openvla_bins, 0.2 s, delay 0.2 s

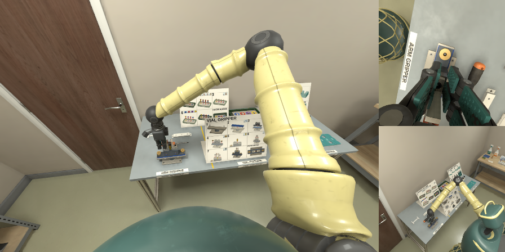R -164 114 758, 0 73 68, -13 -68 72, 15. Camera 750, 0 -73 -68

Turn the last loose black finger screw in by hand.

129 131 125 128 128 128 31
